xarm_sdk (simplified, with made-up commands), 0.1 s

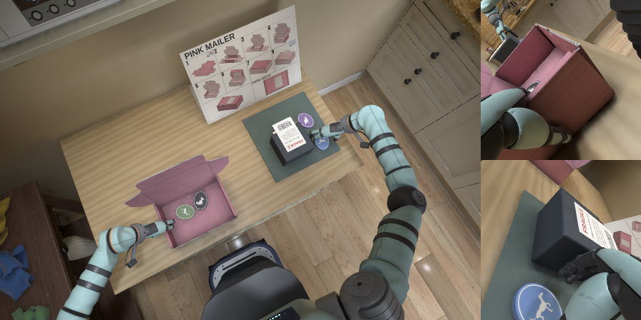R 453 -491 915, 0 1 -100, 48 88 1, 74, tips 12 -4 104, 18 83 105, 3 83 105. L 417 169 887, 0 -3 -100, -2 100 -3, 5, tips 12 -46 103, 17 -63 105, 4 -64 104. Base. Camera 262 -54 1940, 24 -12 -96, -45 -89 0
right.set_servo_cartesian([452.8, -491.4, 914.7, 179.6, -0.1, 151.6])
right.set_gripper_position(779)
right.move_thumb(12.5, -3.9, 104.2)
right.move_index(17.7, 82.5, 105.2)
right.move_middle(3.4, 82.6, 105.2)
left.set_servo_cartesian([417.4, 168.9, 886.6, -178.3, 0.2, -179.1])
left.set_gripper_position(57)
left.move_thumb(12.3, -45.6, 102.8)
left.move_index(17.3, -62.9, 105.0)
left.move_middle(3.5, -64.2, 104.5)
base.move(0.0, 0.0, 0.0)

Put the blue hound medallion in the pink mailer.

right.set_servo_cartesian([453.0, -491.7, 911.9, 179.7, -0.1, 151.6])
right.move_thumb(12.3, -3.8, 104.2)
right.move_index(17.6, 82.6, 105.3)
right.move_middle(3.4, 82.4, 105.2)
left.set_servo_cartesian([416.8, 168.5, 882.5, -178.2, 0.1, -179.2])
left.set_gripper_position(0)
left.move_thumb(14.2, -58.5, 96.8)
left.move_index(17.7, -58.6, 104.3)
left.move_middle(3.6, -63.0, 104.3)
